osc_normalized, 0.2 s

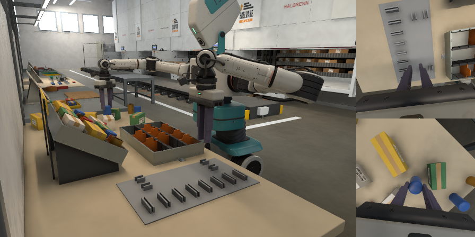R 529 -486 942, 0 0 -100, -80 -60 0, 47. L 337 372 987, 0 0 -100, 12 -99 0, 24. Base. Camera 747 1058 1259, -40 -88 -25, -91 41 1

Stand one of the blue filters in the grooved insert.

[-0.050, 0.125, 0.227, 0.001, 0.001, -0.029, 0.42, 0.000, 0.000, 0.000, 0.000, 0.000, 0.000, 0.62, 0.000, 0.000, 0.000]
